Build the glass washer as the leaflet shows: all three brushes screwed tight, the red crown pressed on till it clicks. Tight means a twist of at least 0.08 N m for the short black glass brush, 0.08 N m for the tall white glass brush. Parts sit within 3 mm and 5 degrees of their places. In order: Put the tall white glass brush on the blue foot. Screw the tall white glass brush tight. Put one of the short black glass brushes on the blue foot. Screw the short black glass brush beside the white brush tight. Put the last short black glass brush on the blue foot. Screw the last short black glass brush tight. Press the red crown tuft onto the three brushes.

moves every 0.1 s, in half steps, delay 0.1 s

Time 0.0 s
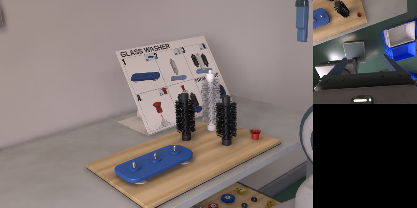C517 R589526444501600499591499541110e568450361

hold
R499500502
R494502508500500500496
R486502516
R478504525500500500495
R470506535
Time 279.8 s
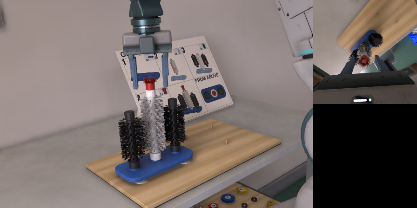C517 R491549452501600498600499497060e535457386

R500478500
R500470500
R500456500
R500444500
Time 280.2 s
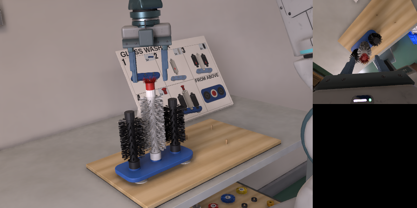C517 R491543452501600499600499497060e537456384

R504436499
R508434500
R523440500
R538450502
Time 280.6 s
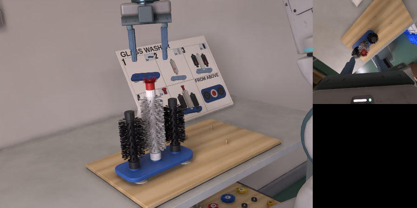C517 R492531452500600499600500497060e539455382

R552464502
R559476504
R566488504
R568494506
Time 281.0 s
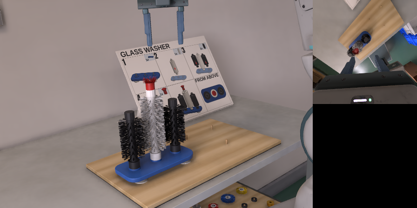C517 R505524453500600499600500497060e546453378

R568496506
R568494506
R564494505
R559494504
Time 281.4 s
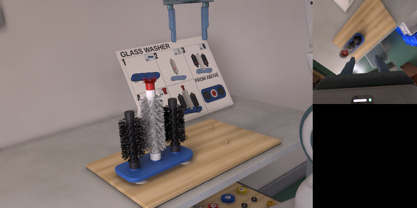C517 R519523454500600499600500497060e551452375

R551496502
R540498501
R527498499
R516500500
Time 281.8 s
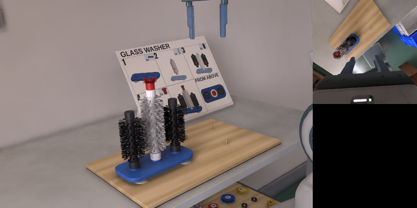C517 R527522455500600499600500497060e553451373

R508500500
hold
hold
hold
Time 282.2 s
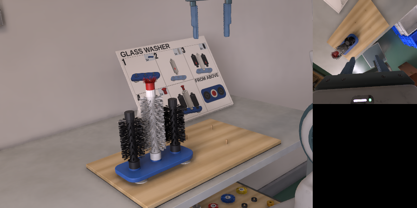C517 R529522454500600499600500497060e554451373

hold
hold
hold
hold
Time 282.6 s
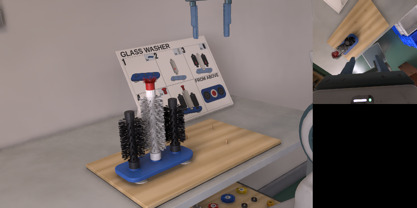C517 R529522454500600499600499497060e554451373

hold
hold
hold
hold
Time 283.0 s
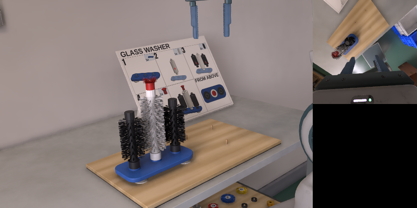C517 R529522454500600499600499497060e554451373

done
